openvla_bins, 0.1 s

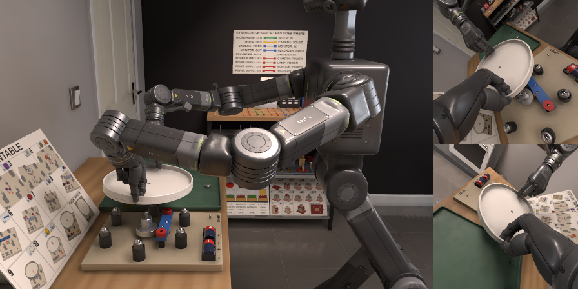R -187 62 1164, -1 96 29, -6 28 -96, 0, tips 15 39 124, 23 52 125, 7 52 124, -10 43 56, -22 42 51. L -201 130 932, 0 96 28, -6 28 -96, 0, tips 14 -40 124, 23 -53 125, 6 -53 124, -10 -43 56, -22 -42 51. Base. Camera 524, 1 -96 -28

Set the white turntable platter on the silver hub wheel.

128 128 128 128 128 128 0 128 128 128 128 128 128 128 128 128 128 128 128 128 128 128 128 128 128 128 128 128 1 128 128 128 128 128 128 128 128 128 128 128 128 128 128 128 126 141 131
